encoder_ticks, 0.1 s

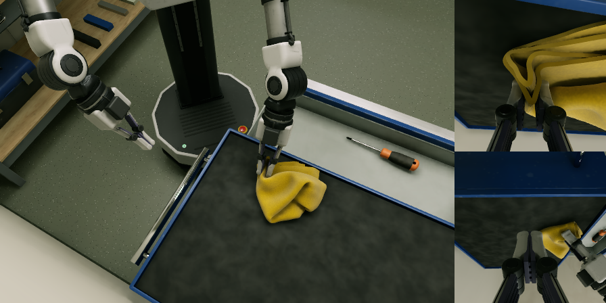R joints 142 8 95 41 -33 -86, 660 -211 1117, 37 42 -83, -74 67 0, 0. L joints 120 -16 70 47 -27 -60, 747 38 1001, 41 -32 -85, 61 79 0, 9. Torso joints 700. Camera 1087 -117 1766, -47 9 -88, 28 96 -5
3668,2138,3124,2510,1671,1071,0,3419,1867,2846,2580,1746,1366,9,700

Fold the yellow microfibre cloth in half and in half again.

3668,2138,3124,2510,1671,1071,0,3419,1865,2845,2577,1746,1370,9,700
